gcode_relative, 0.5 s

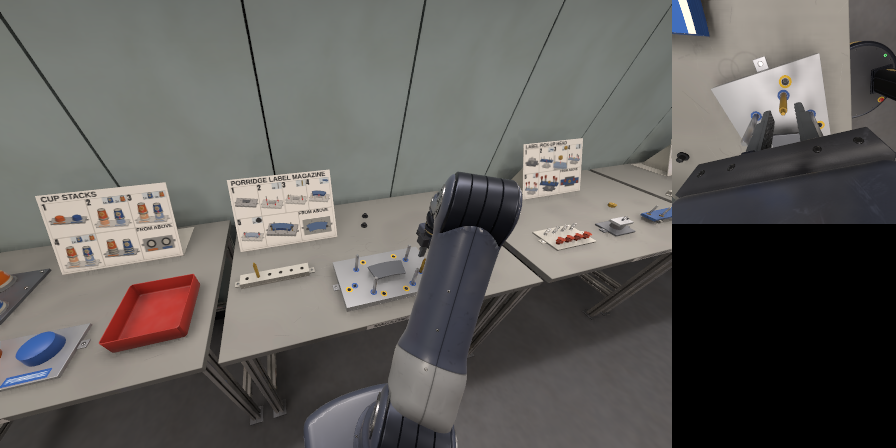R 469 -307 961, 0 0 -100, -100 1 0, 32. Base. Head -14 39. Camera 24 131 1553, 75 -19 -63, -25 -97 0

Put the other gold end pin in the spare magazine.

G91 G1 X9.0 Y47.0 Z51.8
